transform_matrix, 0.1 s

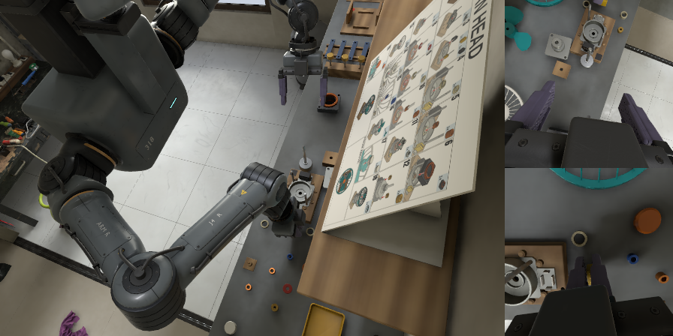R 470 -110 39, 17 3 -98, 18 -98 0, 11. L 412 189 218, 9 -49 -87, -98 -18 0, 94. Base. Camera 631 -364 907, -34 40 -85, 91 35 -20
right matrix: 0.969 0.177 0.172 0.470 0.174 -0.984 0.033 -0.110 0.175 -0.002 -0.985 0.039; gripper: 0.011
left matrix: 0.155 -0.984 0.088 0.412 -0.853 -0.178 -0.491 0.189 0.498 0.000 -0.867 0.218; gripper: 0.094
base: 0.000 0.000 0.000

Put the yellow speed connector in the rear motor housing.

right matrix: 0.969 0.176 0.173 0.470 0.174 -0.984 0.027 -0.112 0.175 0.004 -0.985 0.028; gripper: 0.000
left matrix: 0.154 -0.984 0.089 0.412 -0.853 -0.178 -0.490 0.189 0.498 0.000 -0.867 0.218
